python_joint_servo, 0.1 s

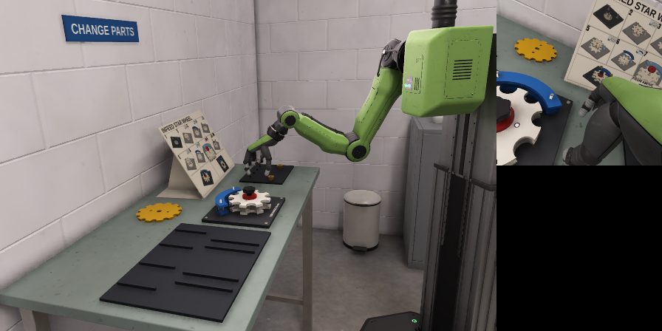R joints 16 12 107 -88 37, 556 -238 98, 9 17 -98, 84 -55 -2, 35, tips 15 12 124, 15 81 125, 7 43 74, -10 40 66. Torso joints 785. Base. Camera 798 1038 512, -16 -95 -29, -98 18 -5
arm.servo_j([0.284, 0.203, 1.874, -1.543, 0.650])
arm.gripper.move(0.035)
arm.move_thumb(0.015, 0.012, 0.124)
arm.move_index(0.015, 0.081, 0.125)
arm.move_middle(0.007, 0.043, 0.074)
arm.move_ring(-0.010, 0.040, 0.066)
torso.move(0.785)
base.move(0.000, 0.000, 0.000)

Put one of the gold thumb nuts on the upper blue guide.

arm.servo_j([0.248, 0.307, 1.908, -1.603, 0.684])
arm.move_thumb(0.015, 0.011, 0.124)
